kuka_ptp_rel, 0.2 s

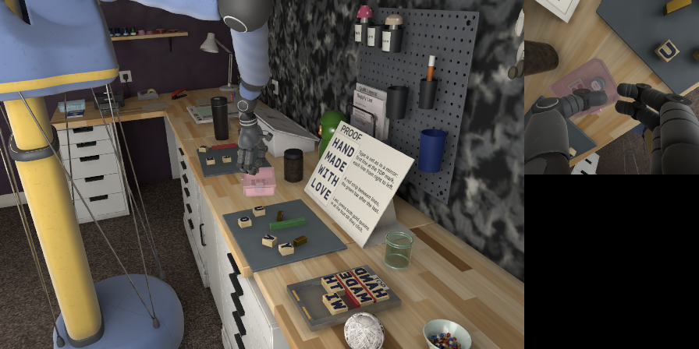R joints 75 60 -117 117 -48 -27 -72, 556 -336 863, 13 8 -99, -85 -50 -15, 13, tips 0 -18 158, 15 17 160, -15 17 160. Torso joints 933. Base. Camera -36 -1573 1460, 41 82 -41, 89 -46 -4

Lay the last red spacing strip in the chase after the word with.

PTP_REL {A1 -0.35, A2 -6.29, A3 1.31, A4 -0.35, A5 -3.67, A6 -0.56, A7 2.69}
GRIP(12.4)
